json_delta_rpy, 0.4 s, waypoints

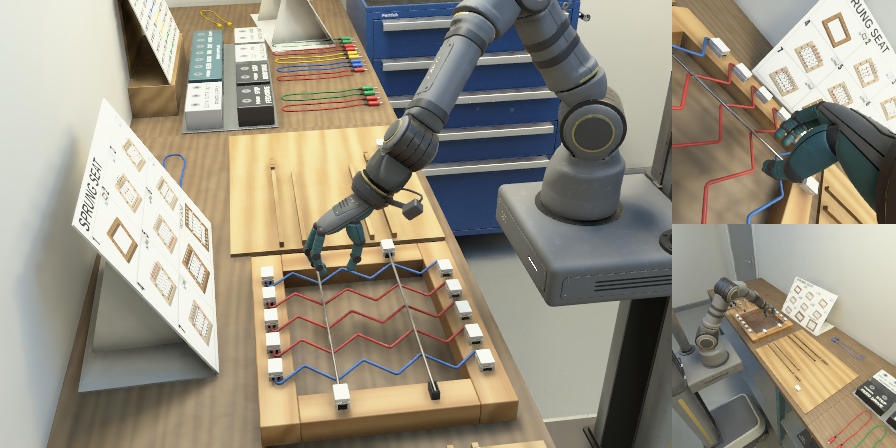R 510 170 88, 3 1 -100, 100 1 3, 30, tips 13 18 104, 20 61 105, 6 61 105. Base. Camera 619 1151 743, -10 -86 -51, -99 12 -2

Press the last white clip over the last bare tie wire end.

{"arm": {"position": {"x": -34.8, "y": -163.0, "z": 1.0}, "rotation": {"roll": -0.2, "pitch": 0.8, "yaw": -0.1}, "thumb": {"thumb_x": -0.2, "thumb_y": -0.1, "thumb_z": 0.0}, "index": {"index_x": -0.1, "index_y": -0.5, "index_z": -0.1}, "middle": {"middle_x": 0.0, "middle_y": 0.1, "middle_z": 0.0}}, "base": {"forward": 0.0, "left": 0.1, "turn_left": 0.0}}
